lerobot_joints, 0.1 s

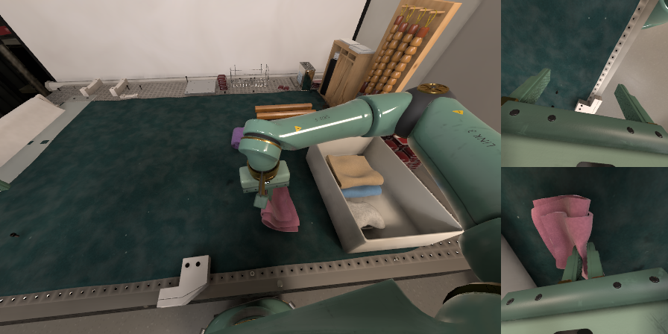R joints 99 31 -98 120 -131 108 61, 401 -113 873, -1 -10 -99, 10 99 -10, 10. L joints 124 84 -93 122 148 -129 -3, 387 393 1033, 5 0 -100, -100 -1 -5, 106. Torso joints 259. Base. Camera 175 -17 1289, 63 -15 -76, -22 -97 0
{"right_j1.pos": 98.6, "right_j2.pos": 30.8, "right_j3.pos": -98.3, "right_j4.pos": 119.8, "right_j5.pos": -130.7, "right_j6.pos": 107.7, "right_j7.pos": 61.1, "right_grip.pos": 9, "left_j1.pos": 123.8, "left_j2.pos": 83.9, "left_j3.pos": -92.9, "left_j4.pos": 122.3, "left_j5.pos": 147.6, "left_j6.pos": -129.3, "left_j7.pos": -3.0, "left_grip.pos": 96, "t1.pos": 258.5, "forward.pos": 0.0, "left.pos": 0.0, "turn_left.pos": 0.0}

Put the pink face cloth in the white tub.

{"right_j1.pos": 101.1, "right_j2.pos": 33.5, "right_j3.pos": -96.1, "right_j4.pos": 121.8, "right_j5.pos": -127.7, "right_j6.pos": 108.8, "right_j7.pos": 58.7, "right_grip.pos": 5, "left_j1.pos": 123.8, "left_j2.pos": 83.9, "left_j3.pos": -92.9, "left_j4.pos": 122.3, "left_j5.pos": 147.5, "left_j6.pos": -129.3, "left_j7.pos": -3.0, "left_grip.pos": 96, "t1.pos": 258.6, "forward.pos": 0.0, "left.pos": 0.0, "turn_left.pos": 0.0}
